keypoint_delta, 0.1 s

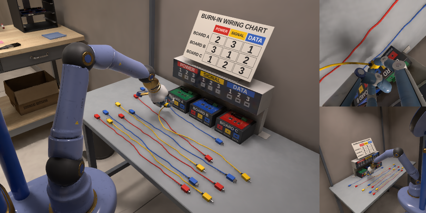R 44 657 1068, 35 84 41, 52 -54 66, 22, tips 0 28 100, 14 4 144, -14 4 144. Base. Camera 1569, 1 53 85, 100 -3 0

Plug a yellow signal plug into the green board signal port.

R501508511517491503506507481t500500500i484499492m516499492 B500500500
